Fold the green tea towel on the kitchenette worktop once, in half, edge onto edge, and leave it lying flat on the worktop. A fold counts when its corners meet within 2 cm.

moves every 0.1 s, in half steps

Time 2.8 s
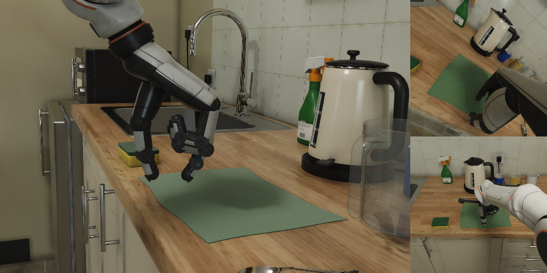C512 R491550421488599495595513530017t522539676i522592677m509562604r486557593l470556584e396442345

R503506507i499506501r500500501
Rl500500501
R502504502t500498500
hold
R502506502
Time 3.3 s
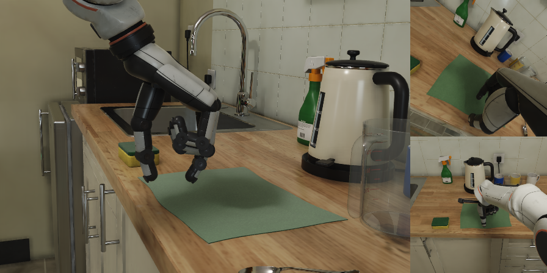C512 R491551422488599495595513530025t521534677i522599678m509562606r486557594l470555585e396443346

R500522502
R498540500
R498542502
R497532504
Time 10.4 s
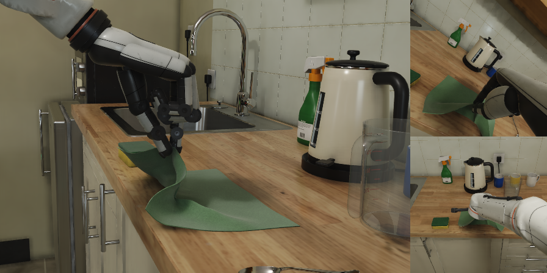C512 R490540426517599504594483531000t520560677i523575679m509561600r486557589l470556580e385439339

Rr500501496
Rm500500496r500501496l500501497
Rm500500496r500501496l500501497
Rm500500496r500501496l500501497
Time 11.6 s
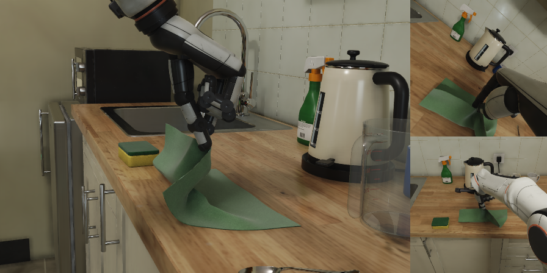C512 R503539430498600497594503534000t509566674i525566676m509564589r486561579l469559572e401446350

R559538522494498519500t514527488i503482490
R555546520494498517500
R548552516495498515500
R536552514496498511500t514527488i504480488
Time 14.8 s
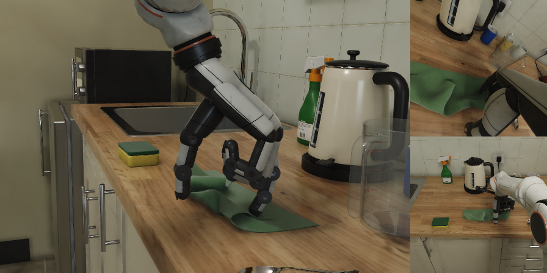C512 R512556406475597498597525503057t521512677i521620678m509562606r486557594l470556585e411449349

R539506490
R541506488
R535506489
R522506492
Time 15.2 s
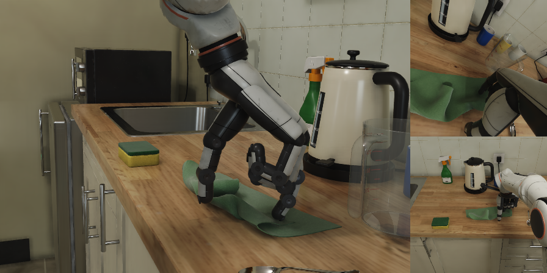C512 R520556403475597498597525503057t521512677i521619678m509562606r486557594l470556585e416452349

Ri500502501
hold
hold
R481506510i500503500
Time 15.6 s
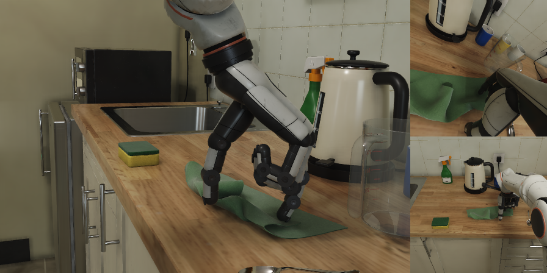C512 R521556403476597499597524503057t521512677i521619679m509562606r486557594l470556585e416452349

R461508518
R446508525
R439508526
R439506526
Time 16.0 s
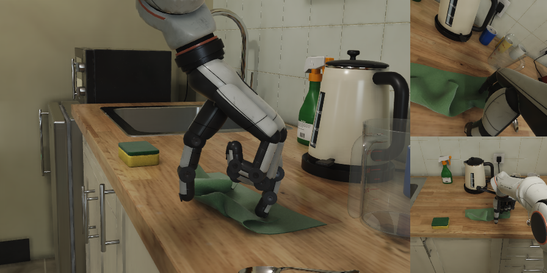C512 R511556407477597499597523503059t521512677i521623678m509562606r486557594l470556585e409449349

R448506522i501498500
R464506517
R479506514i501497500
R490504508
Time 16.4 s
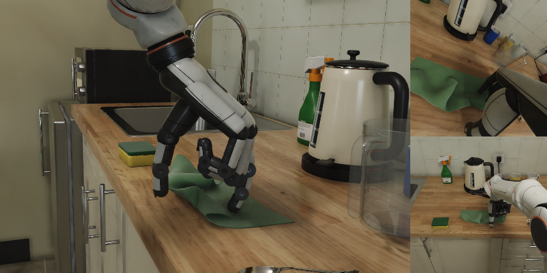C512 R502556410476597499597524503058t521512677i522621678m509562606r486557594l470556585e405447349

R497502504
R510502500
R523502497i500499499
R534502493
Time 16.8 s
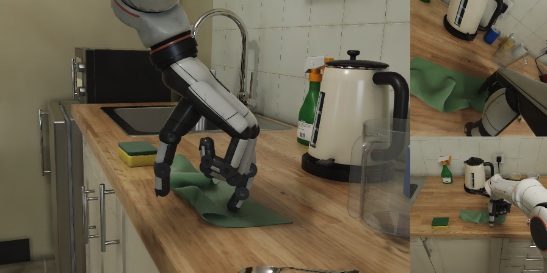C512 R504556410475597498597525503057t521512677i522619678m509562606r486557594l470556585e406447349

R539502490i499501500
R539504488
R540502486
R539502488
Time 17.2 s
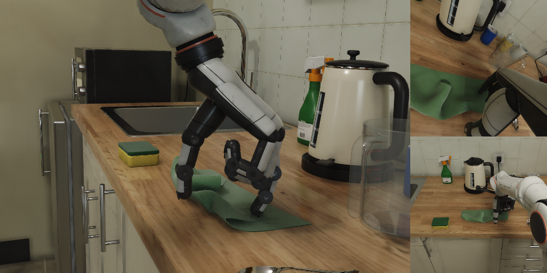C512 R512556406475597498597525503057t521512677i521620678m509562606r486557594l470556585e411450349

R535502491
R522502494
R508502500
hold
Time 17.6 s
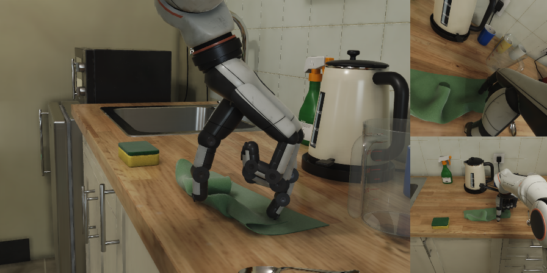C512 R517555404475597498597525503057t521512677i521620678m509562606r486557594l470556585e414451349

hold
hold
R499506506
R492510507
R477508512
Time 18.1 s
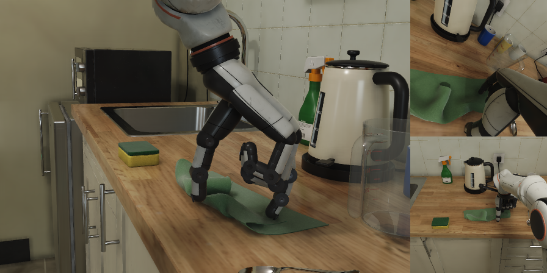C512 R516556405476597499597525503058t521512677i521620678m509562606r486557594l470556585e413451349

R457504518
R446504521
R443502521
R447502520
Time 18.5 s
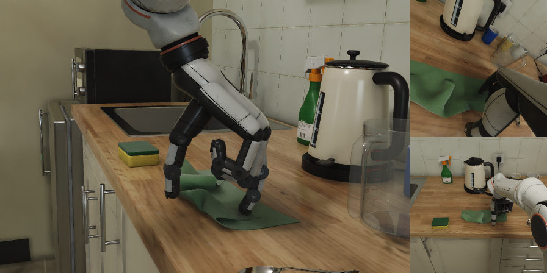C512 R505556409476597499597524503058t521512677i521620678m509562606r486557594l470556585e407447348

R457502518
R475492513498502500500
R494480507498506498500
R513466505500512492500
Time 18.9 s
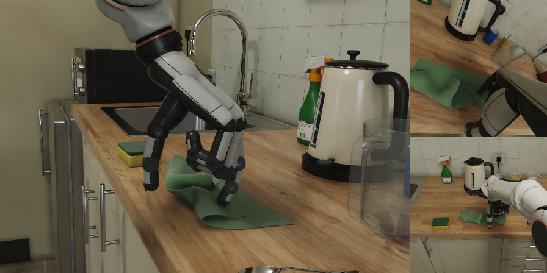C512 R499553411478597499597522500058t521512677i521620678m509562606r486557594l470556585e402445348

R528460504499518485500
R538474506497524483500
R542492507497524483500
R527504506498514489500
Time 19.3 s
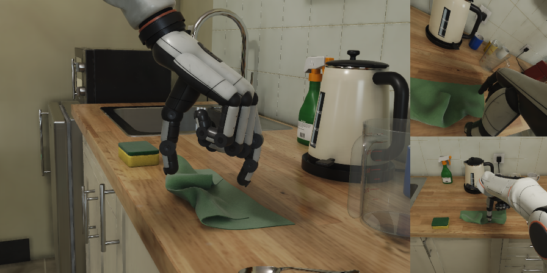C512 R507547411489599501598511484058t521512677i521620678m509562606r486557594l470556585e402446349

hold
R504502503498502500500
R502504502
hold
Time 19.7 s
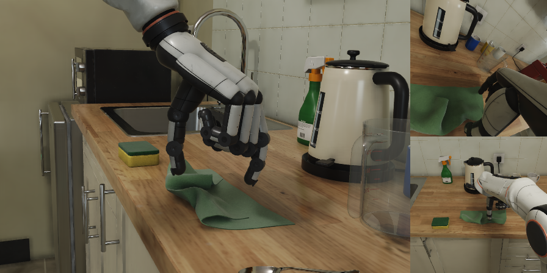C512 R509546411491600501598509482058t521512677i521620678m509562606r486557594l470556585e403446350

hold
hold
Rt498486500i507485500
Ri506489502
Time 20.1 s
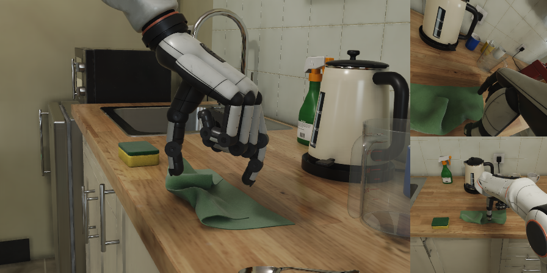C512 R509547411491600500598509482058t521510677i523617678m509562606r486557594l470556585e403446350

Ri506490501
Ri504491501
Ri503488500
Ri502489500
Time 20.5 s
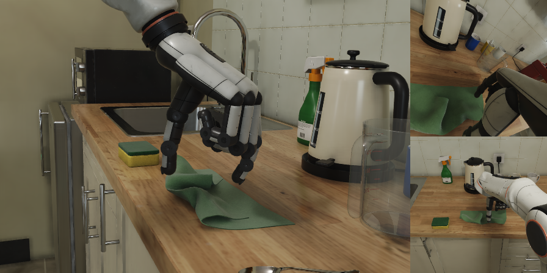C512 R509547411491600500598509482061t519499677i530599680m509562606r486557594l470556585e403446350

Ri500488499
Ri500490499
Ri499493499
hold
